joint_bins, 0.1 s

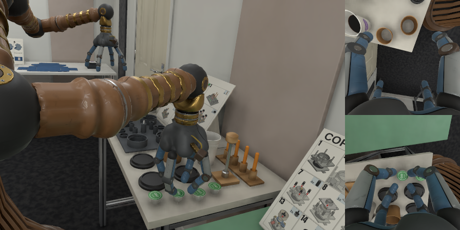R joints 86 71 -100 119 68 -91 -92, 512 -456 56, 0 0 -100, -60 80 0, 49, tips 0 -36 178, 32 0 178, 0 32 178, -32 0 178. L joints 89 74 -81 126 82 -107 94, 483 479 217, 0 0 -100, -51 -86 0, 195, tips 0 110 179, 110 0 179, 0 -110 179, -110 0 179. Torso joints 405. Base. Camera 222 -972 453, 41 85 -33, 91 -41 9

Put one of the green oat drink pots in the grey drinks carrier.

128 128 128 128 128 128 128 66 128 125 130 133 128 130 128 134 130 122 128 130 128 128 128 128 128 128 128 255 128 128 128 128 128 128 128 128 128 128 128 128 128 128 128 128
